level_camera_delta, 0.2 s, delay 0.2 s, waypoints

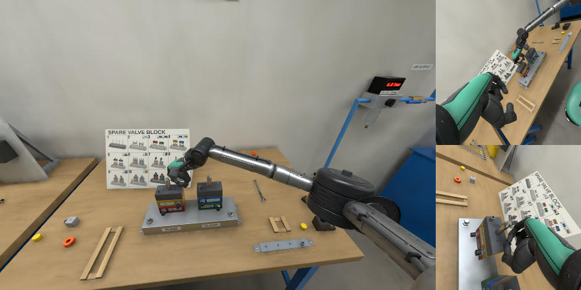R -145 434 421, -5 100 1, -84 -5 55, 1, tips 17 34 107, 20 55 107, 7 45 62, -10 43 56, -22 42 51. L -354 153 116, 0 100 0, -40 0 -91, 12, tips 17 -28 106, 17 -67 108, 6 -44 74, -10 -40 66, -21 -39 59. Base. Camera 600, 0 52 85, 100 -1 0

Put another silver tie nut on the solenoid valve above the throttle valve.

R502500497497553494499t502507497i501492495m500499501r500500500l501499501 L500500500500500500501t500500500i500500500m500500501r500500500l500500500 B500500500
